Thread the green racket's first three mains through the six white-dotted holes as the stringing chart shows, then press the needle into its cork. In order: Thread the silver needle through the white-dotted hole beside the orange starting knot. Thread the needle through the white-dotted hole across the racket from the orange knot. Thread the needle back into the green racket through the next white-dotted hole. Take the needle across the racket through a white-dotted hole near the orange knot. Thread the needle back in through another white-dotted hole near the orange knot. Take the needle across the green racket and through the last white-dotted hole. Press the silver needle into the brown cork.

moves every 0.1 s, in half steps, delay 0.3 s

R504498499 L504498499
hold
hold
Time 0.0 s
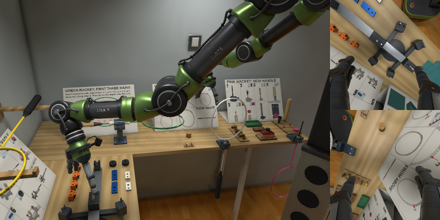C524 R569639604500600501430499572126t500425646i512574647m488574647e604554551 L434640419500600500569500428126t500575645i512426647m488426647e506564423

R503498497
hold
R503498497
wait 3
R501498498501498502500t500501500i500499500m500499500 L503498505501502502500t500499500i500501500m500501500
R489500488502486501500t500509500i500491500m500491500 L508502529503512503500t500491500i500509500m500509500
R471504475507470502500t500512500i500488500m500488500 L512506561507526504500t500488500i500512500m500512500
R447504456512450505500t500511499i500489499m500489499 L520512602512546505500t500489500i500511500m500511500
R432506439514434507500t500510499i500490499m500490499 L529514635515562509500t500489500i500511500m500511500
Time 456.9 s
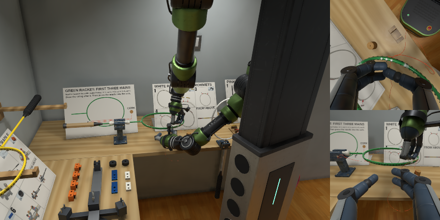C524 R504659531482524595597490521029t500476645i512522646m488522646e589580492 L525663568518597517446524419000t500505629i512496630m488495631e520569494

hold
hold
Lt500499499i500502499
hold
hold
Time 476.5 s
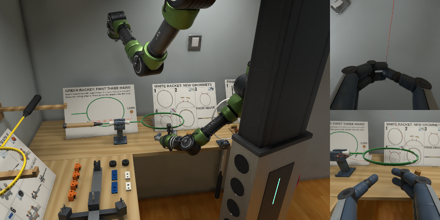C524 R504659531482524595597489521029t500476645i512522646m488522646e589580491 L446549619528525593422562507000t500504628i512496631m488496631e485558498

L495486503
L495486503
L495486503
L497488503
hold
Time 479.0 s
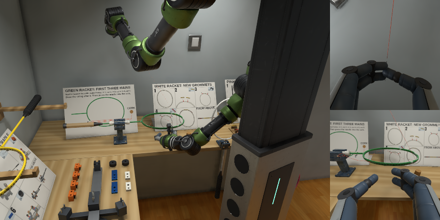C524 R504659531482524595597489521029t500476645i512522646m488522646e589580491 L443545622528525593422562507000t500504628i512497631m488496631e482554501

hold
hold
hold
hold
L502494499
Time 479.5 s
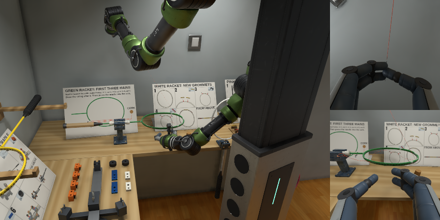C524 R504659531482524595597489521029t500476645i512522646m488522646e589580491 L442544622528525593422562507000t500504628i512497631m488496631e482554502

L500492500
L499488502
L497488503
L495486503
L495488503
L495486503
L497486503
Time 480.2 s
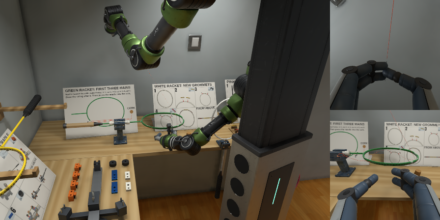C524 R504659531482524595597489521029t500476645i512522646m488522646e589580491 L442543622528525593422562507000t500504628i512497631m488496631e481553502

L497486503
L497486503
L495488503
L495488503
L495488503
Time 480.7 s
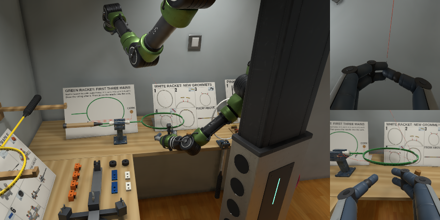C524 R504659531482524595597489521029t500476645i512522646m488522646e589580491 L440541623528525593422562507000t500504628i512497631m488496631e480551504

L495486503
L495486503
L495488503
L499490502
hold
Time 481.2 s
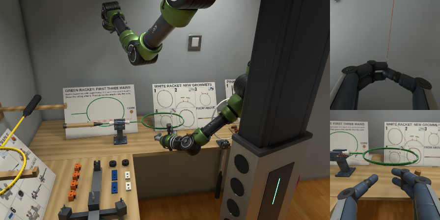C524 R504659531482524595597489521029t500476645i512522646m488522646e589580491 L439539624528525593422562507000t500504628i512497631m488496631e479549505

L502494499
hold
hold
hold
hold
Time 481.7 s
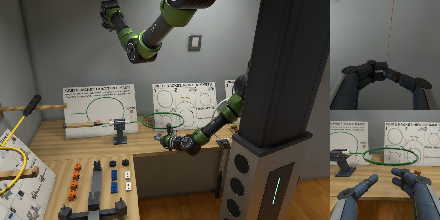C524 R504659531482524595597489521029t500476645i512522646m488522646e589580491 L438538625528525593422562507000t500504628i512497631m488496631e478548506

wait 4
L502494501
L501492502
L497490503
L497490503
L497490503
L497490503
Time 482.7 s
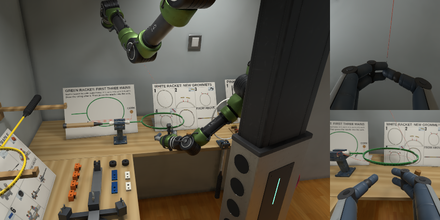C524 R504659531482524595597489521029t500476645i512522646m488522646e589580491 L437537625528525593422562507000t500504628i512497631m488496631e478547506

L499490502
L497490503
L497488503
L497488503
L497488503
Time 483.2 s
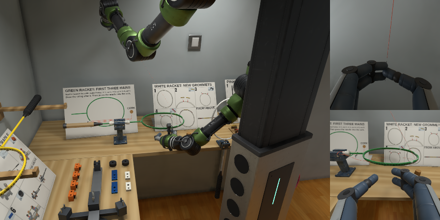C524 R504659531482524595597489521029t500476645i512522646m488522646e589580491 L436536626528525593422562507000t500504628i512497631m488496631e477546507

L497490503
L497490503
L499490502
L504498499
L505500497
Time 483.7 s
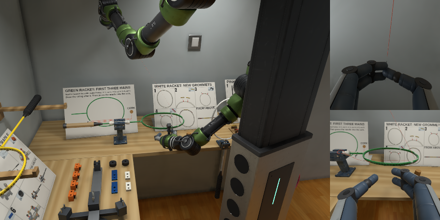C524 R504659531482524595597489521029t500476645i512522646m488522646e589580491 L435534627528525593422562507000t500504628i512497631m488496631e476544508

hold
hold
hold
hold
hold
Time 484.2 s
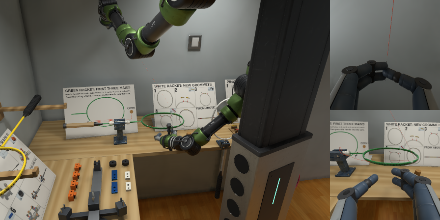C524 R504659531482524595597489521029t500476645i512522646m488522646e589580491 L435534627528525593422562507000t500504628i512497631m488496631e476544508

hold
hold
hold
hold
L513502495498498501500
L522510490498496499500
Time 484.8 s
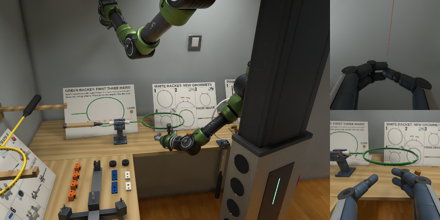C524 R504659531482524595597489521029t500476645i512522646m488522646e589580491 L435534627528525593422562507000t500504628i512497631m488496631e476544508

L535522485495492497500
L546534480495490497500
L555544473493488498500
L562554469493488496500
L568556468491484496500
L571560469488478495500
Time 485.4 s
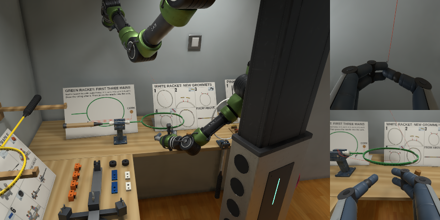C524 R504659531482524595597489521029t500476645i512522646m488522646e589580491 L438536626526526593422562504000t500504628i512497631m488496631e479548506

L575560470486474495500
L577562472486472495500
L581562471486472495500
L583562468486472493500
L585564468486472493500
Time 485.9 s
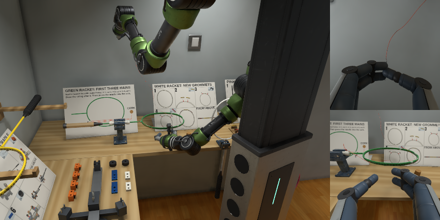C524 R504659531482524595597489521029t500476645i512522646m488522646e589580491 L449547620516531594424564492000t500504628i512497631m488496631e489558501

L585566468486472493500
L583570470486472495500
L582572473484472494500
L580572473483470492500
L577570472482466488500
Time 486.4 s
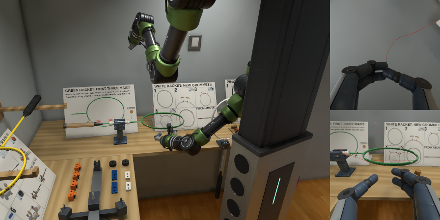C524 R504659531482524595597489521029t500476645i512522646m488522646e589580491 L466561614498540591431566470000t500504628i512497631m488496631e501566495

L572574469482464486500
L568576466481464484500
L563576465481464484500
L561578465481464484500
L562576467481464484500
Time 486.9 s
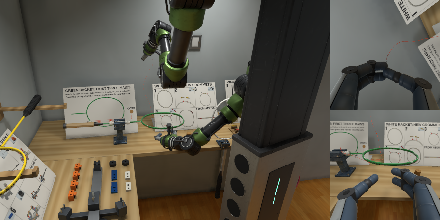C524 R504659531482524595597489521029t500476645i512522646m488522646e589580491 L480576609482551584444565449000t500504628i512497631m488496631e511570492

L562576467483464484500
L560570470483464484500
L555568471481464484500
L546566471481464482500
L539570469482464480500
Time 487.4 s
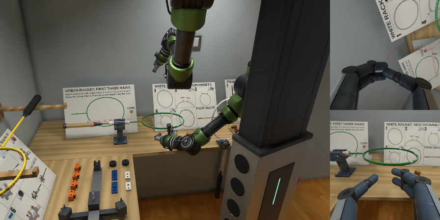C524 R504659531482524595597489521029t500476645i512522646m488522646e589580491 L492591603469563572466563430000t500504628i512497631m488496631e517570492

L531574467484464479500
L522580467486466479500
L514580467486466479500
L506580467488468478500
L503578470488468476500
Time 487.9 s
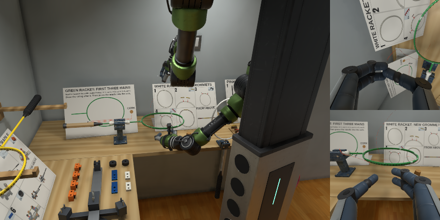C524 R504659531482524595597490521029t500476645i512522646m488522646e589580492 L500605598462574555492557418000t500504628i512497631m488496631e520568495

L501574471488466476500
L499570473488466476500
L499566471488468478500
L498556476489472480500
L499544480492478484500
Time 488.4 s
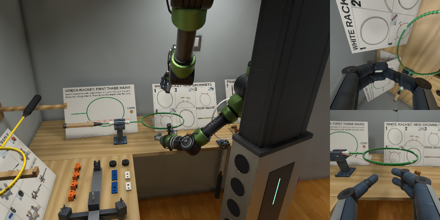C524 R504659531482524595597490521029t500476645i512522646m488522646e589580492 L502620592462583542516550415000t500504628i512497631m488496631e518567497

L498528486
L499514490497492495500
hold
hold
hold
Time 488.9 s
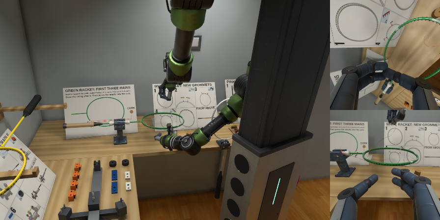C524 R504659531482524595597490521029t500476645i512522646m488522646e589580491 L501632588467590528538540417000t500504628i512497631m488496631e516565500

hold
hold
L500500500
hold
hold
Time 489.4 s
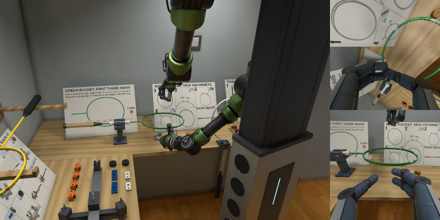C524 R504659531482524595597490521029t500476645i512522646m488522646e589580491 L501633587467591527541539417000t500504628i512497631m488496631e516565500

L499498498
hold
hold
hold
hold
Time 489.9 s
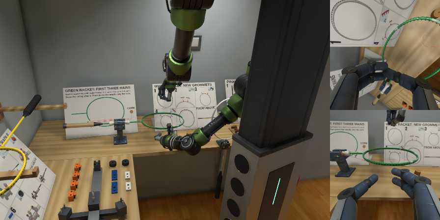C524 R504659531482524595597490521029t500476645i512522646m488522646e589580491 L501633587467591527541539417000t500504628i512497631m488496631e516565500

hold
hold
hold
hold
hold
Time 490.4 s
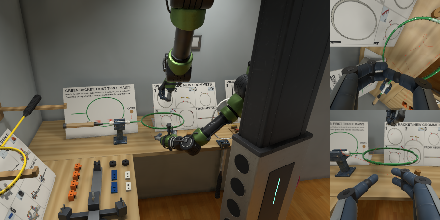C524 R504659531482524595597490521029t500476645i512522646m488522646e589580491 L501633587467591527541539417000t500504628i512497631m488496631e515565500

hold
hold
hold
hold
hold
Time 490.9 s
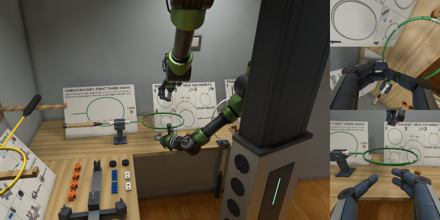C524 R504659531482524595597490521029t500476645i512522646m488522646e589580491 L501633587467591527541539417000t500504628i512497631m488496631e515565500

hold
hold
hold
hold
hold
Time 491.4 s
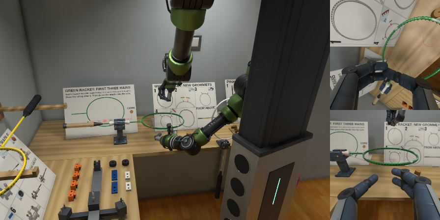C524 R504659531482524595597490521029t500476645i512522646m488522646e589580491 L501633587467591527541539417000t500504628i512497631m488496631e515565500

hold
hold
hold
hold
hold
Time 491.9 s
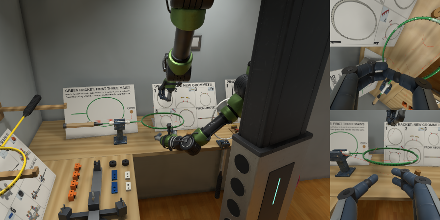C524 R504659531482524595597490521029t500476645i512522646m488522646e589580491 L501633587467591527541539417000t500504628i512497631m488496631e515565500

hold
hold
hold
hold
hold
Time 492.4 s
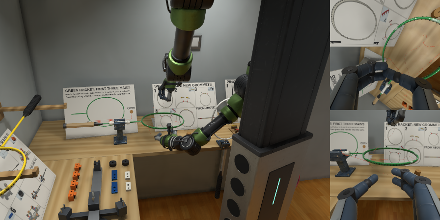C524 R504659531482524595597490521029t500476645i512522646m488522646e589580491 L501633587467591527541539417000t500504628i512497631m488496631e515565500

hold
hold
hold
hold
hold
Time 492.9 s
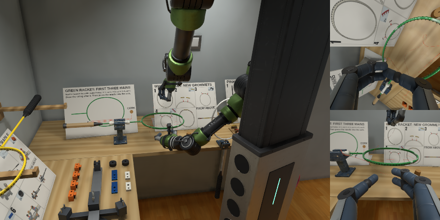C524 R504659531482524595597490521029t500476645i512522646m488522646e589580491 L501633587467591527541539417000t500504628i512497631m488496631e515565500

hold
hold
hold
hold
hold
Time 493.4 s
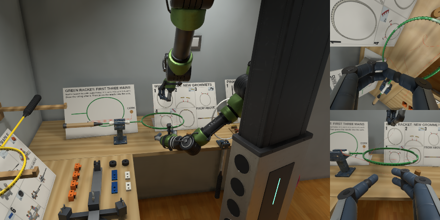C524 R504659531482524595597490521029t500476645i512522646m488522646e589580491 L501633587467591527541539417000t500504628i512497631m488496631e515565500

hold
hold
hold
hold
hold
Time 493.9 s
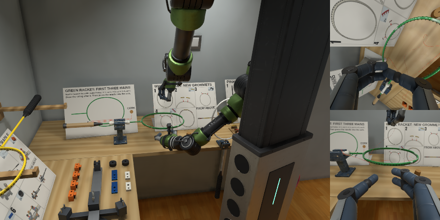C524 R504659531482524595597490521029t500476645i512522646m488522646e589580491 L501633587467591527541539417000t500504628i512497631m488496631e515565500

hold
hold
hold
hold
hold
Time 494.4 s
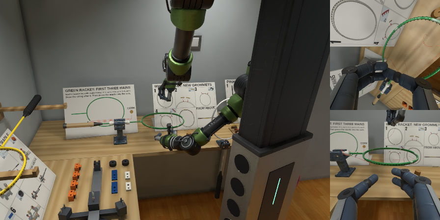C524 R504659531482524595597490521029t500476645i512522646m488522646e589580491 L501633587467591527541539417000t500504628i512497631m488496631e515565500

hold
hold
hold
hold
hold
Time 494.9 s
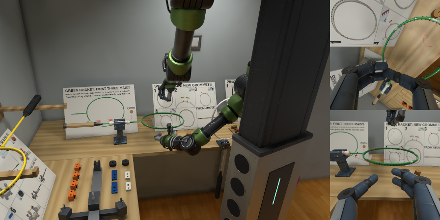C524 R504659531482524595597490521029t500476645i512522646m488522646e589580491 L501633587467591527541539417000t500504628i512497631m488496631e515565500

hold
hold
hold
hold
hold
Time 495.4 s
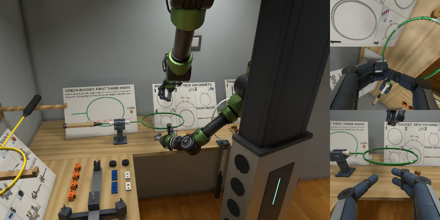C524 R504659531482524595597490521029t500476645i512522646m488522646e589580491 L501633587467591527541539417000t500504628i512497631m488496631e515565500

hold
hold
hold
hold
hold
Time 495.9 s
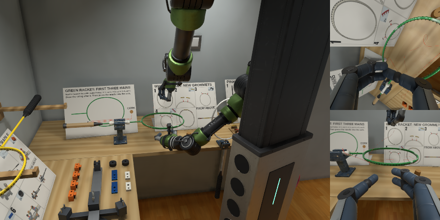C524 R504659531482524595597490521029t500476645i512522646m488522646e589580491 L501633587467591527541539417000t500504628i512497631m488496631e515565500

hold
hold
hold
hold
hold
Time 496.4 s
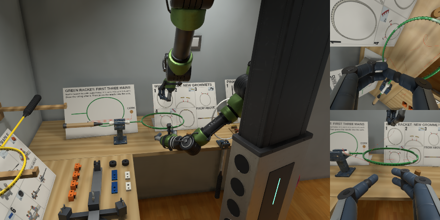C524 R504659531482524595597490521029t500476645i512522646m488522646e589580491 L501633587467591527541539417000t500504628i512497631m488496631e515565500

hold
hold
hold
hold
hold
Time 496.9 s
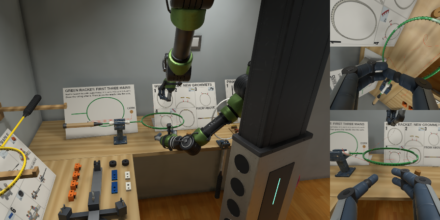C524 R504659531482524595597490521029t500476645i512522646m488522646e589580491 L501633587467591527541539417000t500504628i512497631m488496631e515565500

hold
hold
hold
hold
hold
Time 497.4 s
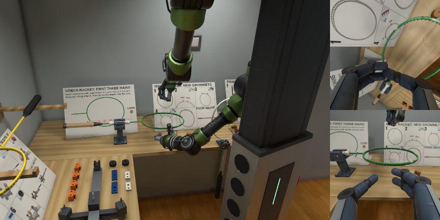C524 R504659531482524595597490521029t500476645i512522646m488522646e589580491 L501633587467591527541539417000t500504628i512497631m488496631e515565500

hold
hold
hold
Li500502498m500503498
hold
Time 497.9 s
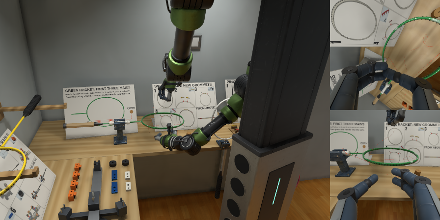C524 R504659531482524595597490521029t500476645i512522646m488522646e589580491 L501633587467591527541539417000t500504628i512497631m488496631e515565500

hold
Lt500498499
hold
hold
hold
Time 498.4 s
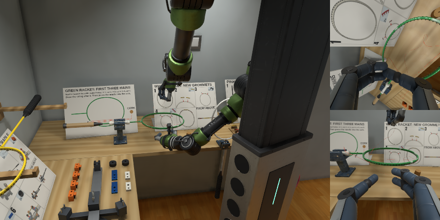C524 R504659531482524595597490521029t500476645i512522646m488522646e589580491 L501633587467591527541539417000t500504628i512496630m488496631e515565500

hold
hold
hold
hold
hold
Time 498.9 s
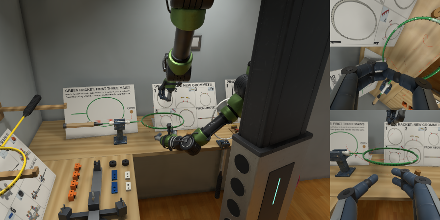C524 R504659531482524595597490521029t500476645i512522646m488522646e589580491 L501633587467591527541539417000t500504628i512496630m488496631e515565500

hold
hold
hold
hold
hold
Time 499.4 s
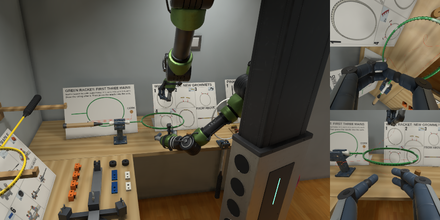C524 R504659531482524595597490521029t500476645i512522646m488522646e589580491 L501633587467591527541539417000t500504628i512496630m488496631e515565500

hold
hold
hold
hold
hold
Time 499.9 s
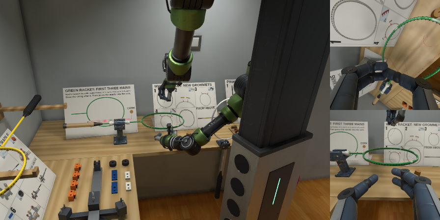C524 R504659531482524595597490521029t500476645i512522646m488522646e589580491 L501633587467591527541539417000t500504628i512496630m488496631e515565500

hold
hold
hold
hold
hold
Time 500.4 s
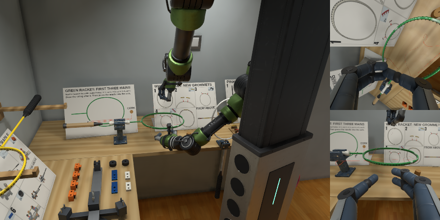C524 R504659531482524595597490521029t500476645i512522646m488522646e589580491 L501633587467591527541539417000t500504628i512496630m488496631e515565500

hold
hold
hold
hold
hold
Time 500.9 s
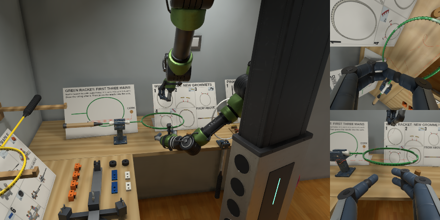C524 R504659531482524595597490521029t500476645i512522646m488522646e589580491 L501633587467591527541539417000t500504628i512496630m488496631e515565500

hold
hold
hold
hold
hold
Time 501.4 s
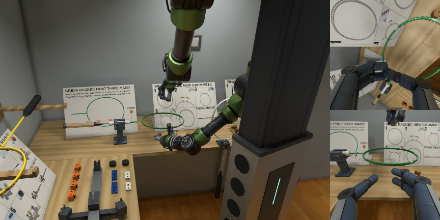C524 R504659531482524595597490521029t500476645i512522646m488522646e589580491 L501633587467591527541539417000t500504628i512496630m488496631e515565500

hold
hold
hold
hold
hold
